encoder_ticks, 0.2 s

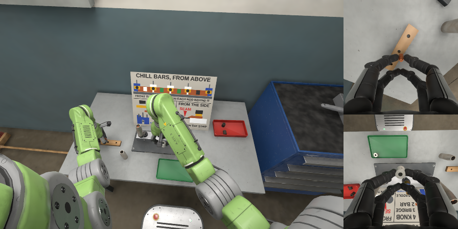R joints -38 -9 64 55 124 143 71, 421 71 985, 0 0 -100, -1 100 0, 14, tips 18 -15 146, 18 15 146, -18 5 146, -18 -5 146. L joints 32 3 36 50 146 108 143, 464 435 828, 0 0 -100, -87 -49 0, 9, tips 19 13 146, 18 -12 147, -18 -6 145, -18 6 145. Torso joints 810. Base. Head 5 55. Camera 105 8 1646, 57 5 -82, 9 -100 0
1613,1950,2778,2673,3454,3678,2859,14,18,-15,146,18,15,146,-18,5,146,-18,-5,146,2409,2084,2460,2613,3706,3272,3678,9,19,13,146,18,-12,147,-18,-6,145,-18,6,145,810,0,0,2048,2104,2673

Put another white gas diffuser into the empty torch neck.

1620,2009,2799,2597,3450,3684,2848,0,18,-2,141,18,-3,138,-18,-15,136,-18,14,136,2409,2090,2444,2625,3705,3275,3677,0,19,4,142,19,1,141,-18,6,140,-18,-6,140,812,0,0,2048,2105,2673
